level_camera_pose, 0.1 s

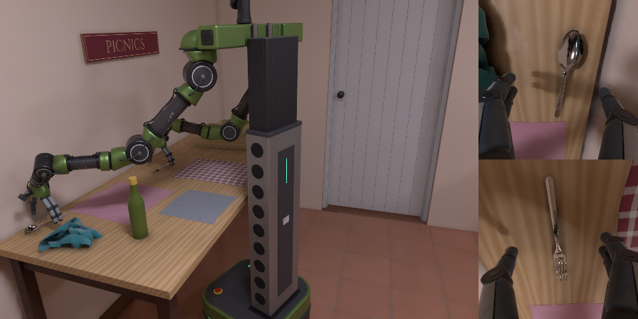R -461 681 1885, 0 100 0, 93 0 -37, 126, tips 0 -73 146, 12 71 147, -12 71 147. L -804 679 1283, 0 100 0, -90 0 44, 126, tips 0 73 145, 12 -72 147, -12 -72 147. Base. Camera 726, -1 34 94, 100 3 0
R385670721500600500593500463126t500500500i500500500m500500500 L299670571500600500410500544126t500500500i500500500m500500500 B500500500

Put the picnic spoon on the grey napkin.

R385670722500600500593500463107t500511500i500489500m500489500 L299670571500600500411500545106t500489500i500510500m500510500
